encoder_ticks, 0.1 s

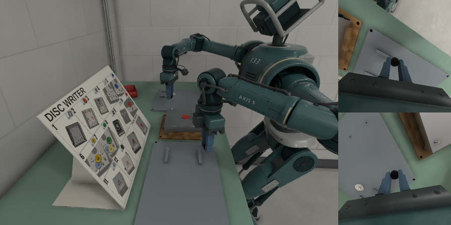R joints 102 20 -96 90 -79 88 -93, 469 -44 60, 0 0 -100, 31 95 0, 20. L joints -10 93 22 126 100 -98 55, 320 372 65, 0 -1 -100, -31 95 -1, 20. Torso joints 303. Base. Camera 385 914 448, 8 -89 -45, -100 -9 -1
3211,2277,959,3067,1154,3054,988,20,1934,3105,2295,3478,3185,937,2678,20,303,0,0,2048

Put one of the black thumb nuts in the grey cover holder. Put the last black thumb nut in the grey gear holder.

3192,2297,940,3084,1133,3029,1060,11,1950,2994,2323,3434,3108,832,2412,11,302,0,0,2048
